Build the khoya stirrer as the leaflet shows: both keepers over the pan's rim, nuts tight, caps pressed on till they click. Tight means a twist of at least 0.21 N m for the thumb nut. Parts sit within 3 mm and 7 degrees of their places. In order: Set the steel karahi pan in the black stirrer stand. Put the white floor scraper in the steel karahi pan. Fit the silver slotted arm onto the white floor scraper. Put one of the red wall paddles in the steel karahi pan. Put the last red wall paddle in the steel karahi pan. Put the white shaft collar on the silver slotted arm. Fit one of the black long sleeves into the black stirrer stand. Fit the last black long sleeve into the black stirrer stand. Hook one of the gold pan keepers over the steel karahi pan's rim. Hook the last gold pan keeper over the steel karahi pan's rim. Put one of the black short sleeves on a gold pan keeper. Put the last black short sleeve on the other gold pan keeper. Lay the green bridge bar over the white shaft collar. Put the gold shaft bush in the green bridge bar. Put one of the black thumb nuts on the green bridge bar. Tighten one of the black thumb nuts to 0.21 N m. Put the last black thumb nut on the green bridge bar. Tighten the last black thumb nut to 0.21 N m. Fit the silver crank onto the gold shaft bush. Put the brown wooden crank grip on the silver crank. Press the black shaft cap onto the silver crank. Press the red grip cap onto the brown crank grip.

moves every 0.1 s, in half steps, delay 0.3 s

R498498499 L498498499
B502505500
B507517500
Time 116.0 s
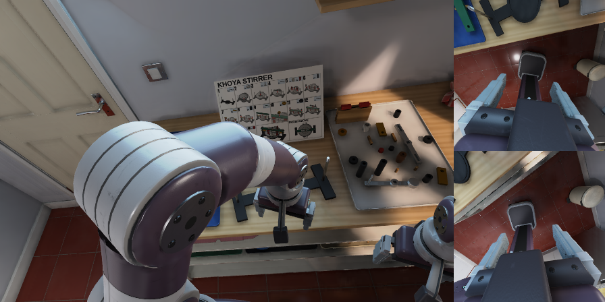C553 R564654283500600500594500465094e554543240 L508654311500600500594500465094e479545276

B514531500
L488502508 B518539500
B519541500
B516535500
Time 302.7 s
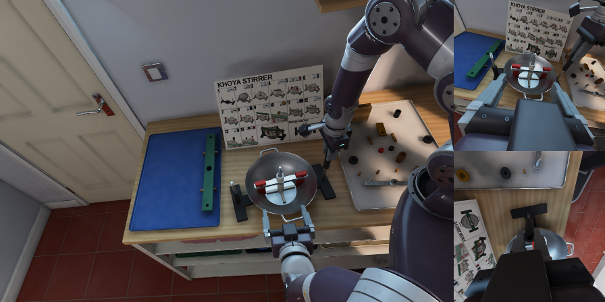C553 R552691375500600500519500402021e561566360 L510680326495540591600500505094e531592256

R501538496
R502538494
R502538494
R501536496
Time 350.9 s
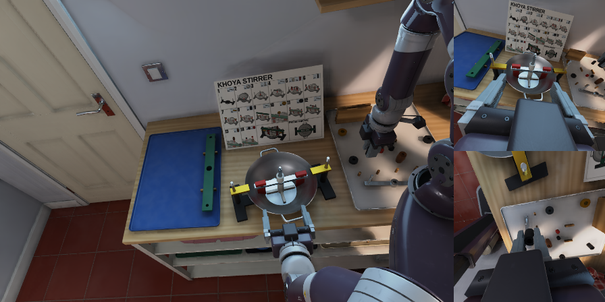C553 R579687373500600500495500600020e583561368 L510680326495540591600500506094e531592256

R429492502500490503500
R440496501500494503500
R450500501499496502500
R462506500
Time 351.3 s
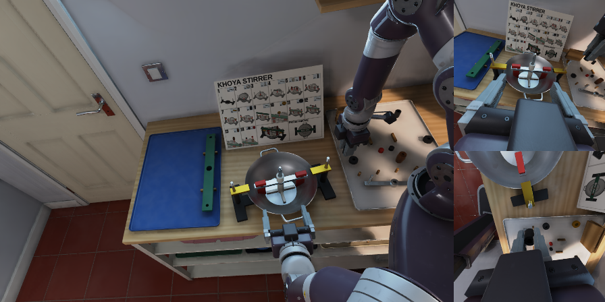C553 R562685374501600500484500599020e570559362 L510680326495540591600500506094e531592256

R474510500
R488512498502500501500
R497512498
R500512497
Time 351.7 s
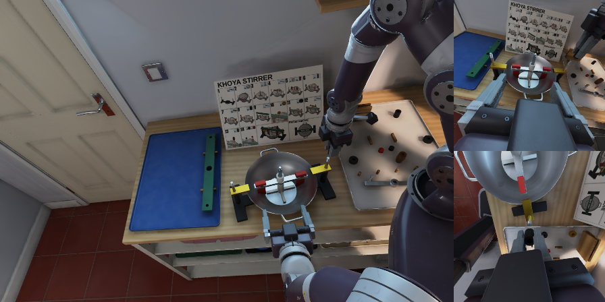C553 R552685375500600499481501598020e563560360 L510680326495540591600500506094e531592256

R502512497
R501508498
hold
R501500496
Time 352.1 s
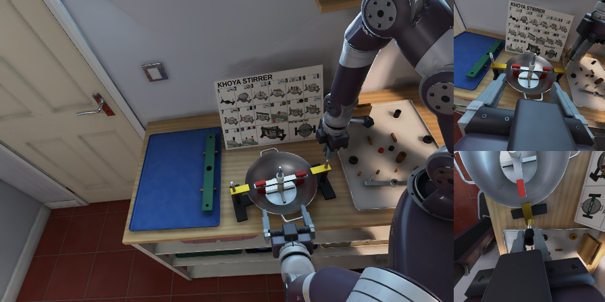C553 R551689375500600500481500598020e561563362 L510680326495540591600500505094e531592256

hold
hold
hold
hold
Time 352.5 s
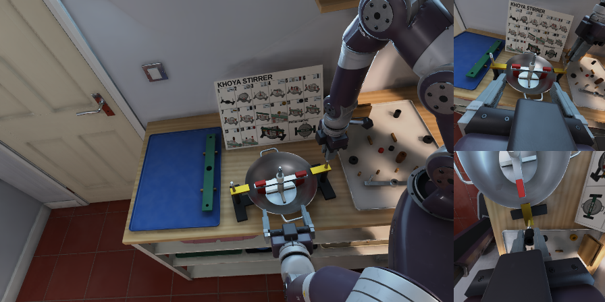C553 R551690375500600500481500598020e560564362 L510680326495540591600500505094e531592256

hold
R502496497
R505496497
hold
R502498497
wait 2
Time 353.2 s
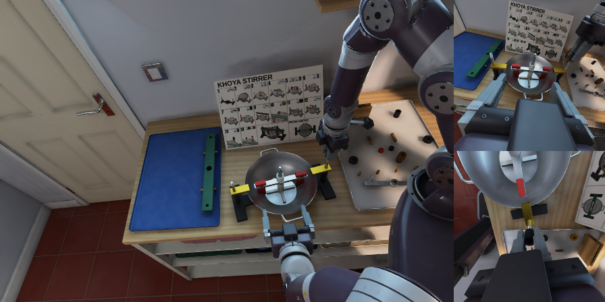C553 R552690375500600500481500598020e560564362 L510680326495540591600500505094e531592256

hold
R502500497
R502502497
R501504496
R500504497
R500506497
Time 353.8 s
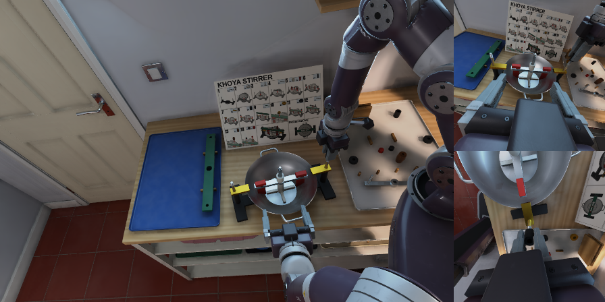C553 R552690375500600500481500598020e560564363 L510680326495540591600500505094e531592256

R502506497
R502504497
R501502498
hold
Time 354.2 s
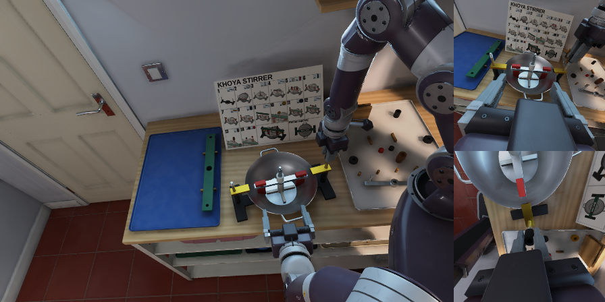C553 R551692375500600500481500598020e559565363 L510680326495540591600500505094e531592256

R502500497
hold
hold
hold
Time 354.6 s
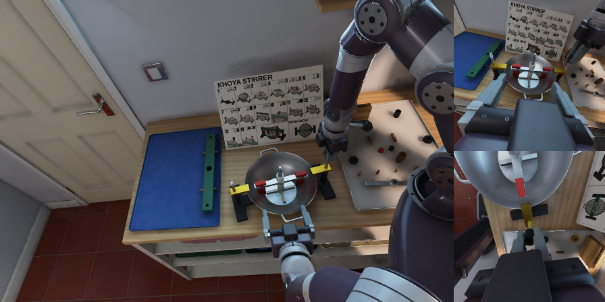C553 R552692375500600500481500598020e559566364 L510680326495540591600500505094e531592256

R500500497
R500506497
R502514497
R502520497
R504522498
R502526497
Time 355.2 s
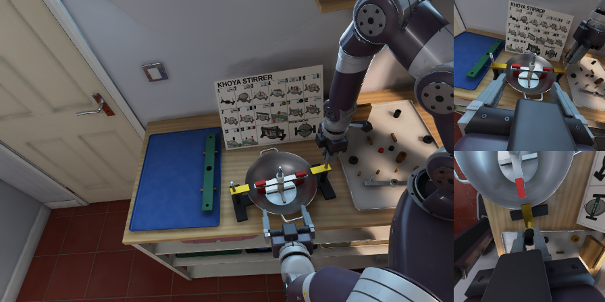C553 R551693375500600500481500598020e559567365 L510680326495540591600500505094e531592256

R502528497e487526520
R502526497
R501524496
R501522496
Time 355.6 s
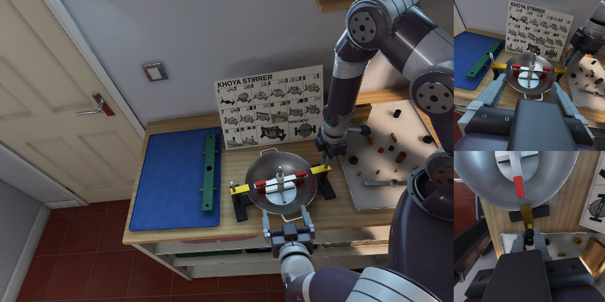C553 R552699375500600500481500598020e557572367 L510680326495540591600500505094e531592256

R502516497
R502510497
hold
hold
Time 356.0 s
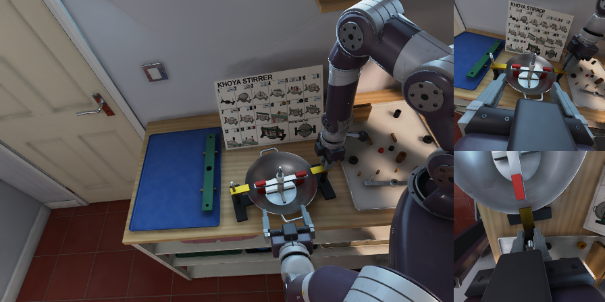C553 R552705375500600500481500598020e555578371 L510680326495540591600500505094e531592256

hold
R502498497500500500518
hold
hold
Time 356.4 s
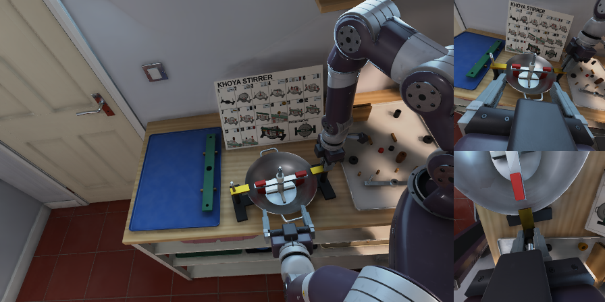C553 R552706375500600500481500598020e554579371 L510680326495540591600500505094e531592256

hold
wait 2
R500488497
R501476496
R502458497
